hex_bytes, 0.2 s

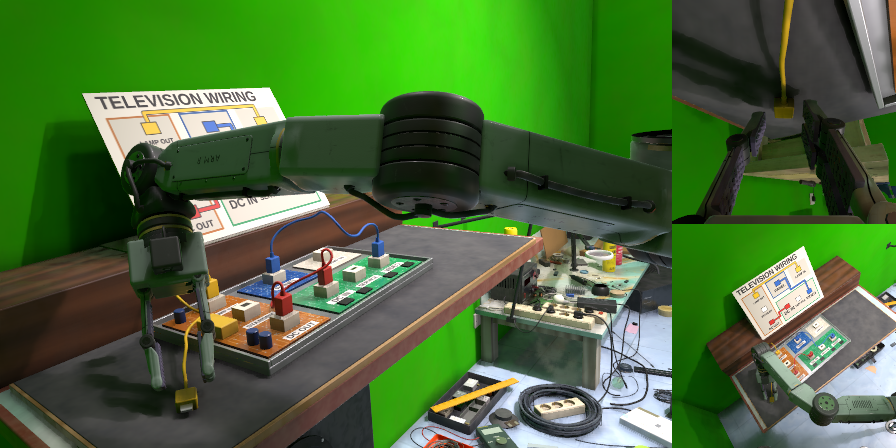R -188 258 500, 18 79 -59, 96 0 29, 38. Base. Camera 308, -2 22 97, 100 8 0

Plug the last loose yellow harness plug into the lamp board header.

82D80784C8077EF803AEB800800800
